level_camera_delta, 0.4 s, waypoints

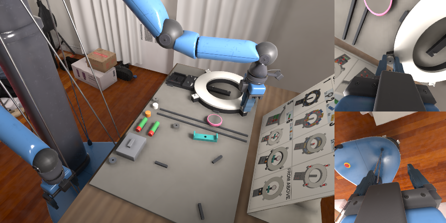R -370 839 416, 0 100 0, -47 0 -88, 94. L 320 577 651, 0 100 0, -2 0 100, 21. Base. Camera 1393, 2 69 73, 100 -3 0

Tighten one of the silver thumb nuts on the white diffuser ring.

L500500500500511500515 B500500500
